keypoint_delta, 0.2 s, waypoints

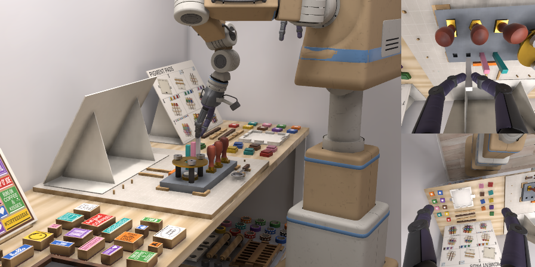R 317 139 2069, 0 100 0, -56 0 -83, 126, tips 0 -74 146, 0 74 147. L 2 408 1716, -30 94 14, -38 1 -92, 7, tips 0 13 146, 0 -10 146. Base. Camera 540, 0 23 97, 100 -1 0

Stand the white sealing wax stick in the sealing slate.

R500500500 L500513501502501505497501492t500493497i500511495 B500500500
